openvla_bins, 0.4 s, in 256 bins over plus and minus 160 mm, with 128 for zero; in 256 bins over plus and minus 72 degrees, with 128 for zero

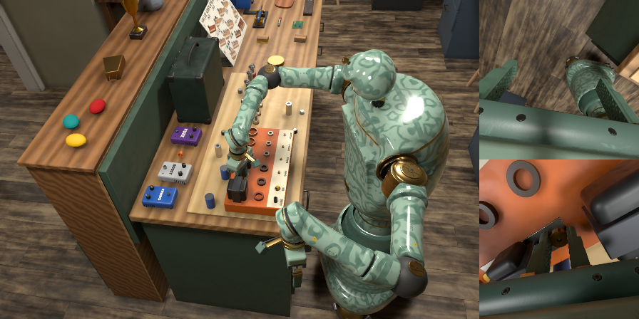R 9 65 1574, 8 68 73, -52 65 -55, 22. L 146 287 1136, 8 68 73, -10 -72 68, 110. Base. Camera 2079, -8 -68 -73

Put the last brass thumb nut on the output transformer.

128 128 128 130 144 145 29 128 128 128 128 128 128 255 128 128 128
